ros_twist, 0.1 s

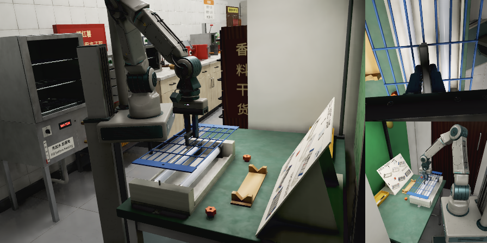R 292 -356 147, 0 0 -100, -92 38 0, 14. Base. Camera 360 -1363 485, -9 96 -28, 99 8 -7

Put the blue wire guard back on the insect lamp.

twist: {linear: {x: -0.039, y: -0.041, z: -0.053}, angular: {x: 0.01, y: 0.00, z: 0.05}}
gripper: {position: 0.000}
cmd_vel: {linear: {x: 0.000, y: 0.000}, angular: {z: 0.00}}
